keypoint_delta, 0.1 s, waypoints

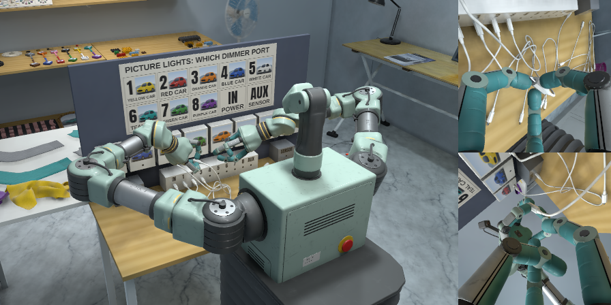R -33 711 1343, -89 44 -5, 24 39 -89, 28, tips 0 28 103, 16 10 147, -17 9 146. L -110 753 1346, 46 71 54, 46 -71 53, 13, tips 0 16 132, 11 -6 132, -12 -7 132. Base. Camera 924, 0 47 88, 100 0 0

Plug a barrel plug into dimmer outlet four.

R494510503494487497498495492i500500500m500500500 L499499501494511493506493506t500497498i499502499m500502499 B500500500
